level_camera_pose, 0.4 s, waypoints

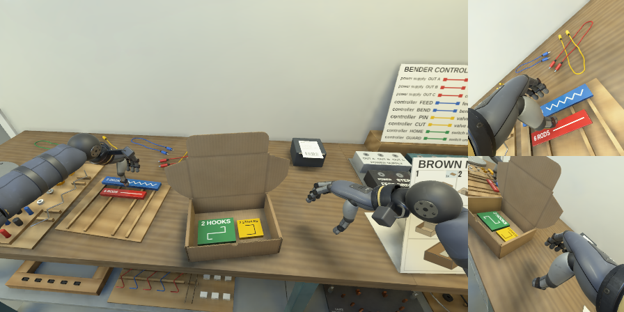R 232 450 346, -28 96 8, -46 -21 87, 80, tips 15 -1 124, 21 94 126, 4 94 125, -12 94 121, -28 94 107. L -365 512 555, 0 100 0, -7 0 -100, 55, tips 15 -11 124, 21 -82 125, 4 -81 126, -13 -81 122, -28 -80 110. Base. Camera 1457, 0 61 79, 100 0 0
R558613336472596508454479587080t500500500i500500500m500500500r500500500l500500500 L409628389500600500493500400055t500500500i500500500m500500500r500500500l500500500 B500500500

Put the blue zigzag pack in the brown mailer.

Rr499500500l500501500 L408633390500600501494501400046t500495500i500504500m500502499r500503500
